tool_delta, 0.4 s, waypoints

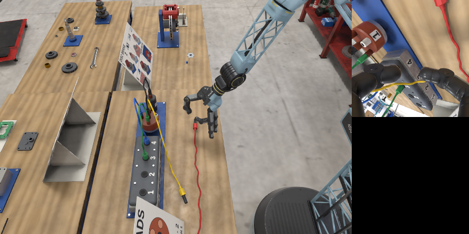R 45 915 771, -58 80 -10, 72 45 -53, 26, tips 0 -26 157, 30 125 157, 0 24 160, -30 125 157. Camera 1928, -3 77 64, 100 3 0

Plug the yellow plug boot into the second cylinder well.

R433553508496515444501t500500500i500500500m500501500r500500500
